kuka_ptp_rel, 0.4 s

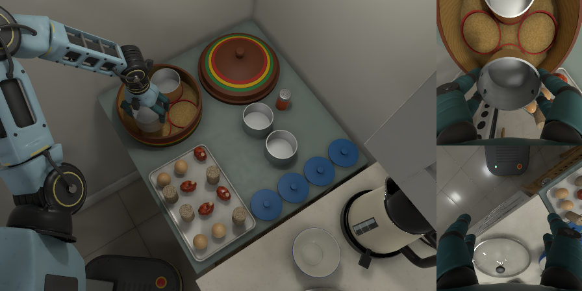R joints 72 11 -66 110 80 -115 3, 348 17 1098, 0 0 -100, 0 100 0, 112, tips 19 -66 131, 19 66 131, -19 66 131, -19 -66 131. L joints 32 139 -84 122 -64 40 -36, 146 557 984, 0 0 -100, 99 -15 0, 78, tips 19 46 131, 19 -48 131, -19 -47 132, -19 46 132. Torso joints 779. Base. Camera 382 92 1898, -3 38 -93, 100 8 0

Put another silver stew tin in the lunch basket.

R: PTP_REL {A1 0.04, A2 -0.12, A3 -0.04, A4 -0.18, A5 -0.03, A6 0.01, A7 -0.05}
L: PTP_REL {A1 -2.30, A2 -5.77, A3 -2.67, A4 -2.08, A5 -3.34, A6 -5.44, A7 2.78}
L: GRIP(62.8)
